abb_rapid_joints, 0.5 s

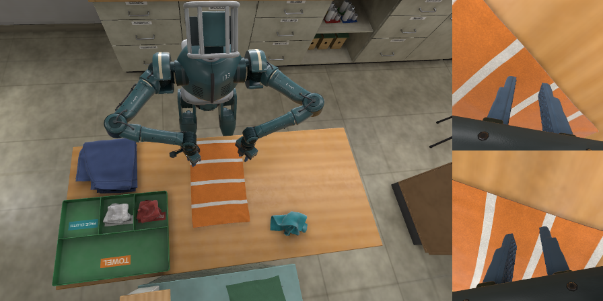R joints 91 39 -104 120 -103 78 -35, 386 -123 116, 11 -1 -99, -87 -49 -9, 30. L joints 102 42 -118 123 -100 66 27, 385 148 114, 12 -2 -99, 81 57 9, 30. Torso joints 415. Base. Camera 828 -96 1323, -37 12 -92, 12 99 8
T_ROB_R: MoveAbsJ [90.7,38.7,-104.2,120.4,-103.4,77.6,-35.4], vmax, fine, tool0;
T_ROB_R: g_MoveTo 30.5;
T_ROB_L: MoveAbsJ [102.0,42.0,-117.8,122.9,-100.3,66.4,26.9], vmax, fine, tool0;
T_ROB_L: g_MoveTo 29.6;
Set_torso [414.9];
Set_base [0.0,0.0,0.0];

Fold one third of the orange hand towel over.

T_ROB_R: MoveAbsJ [85.9,38.3,-105.7,130.1,-108.8,78.9,-9.8], vmax, fine, tool0;
T_ROB_L: MoveAbsJ [99.6,42.4,-121.1,132.9,-106.8,66.2,20.5], vmax, fine, tool0;
Set_base [-0.2,0.0,0.0];
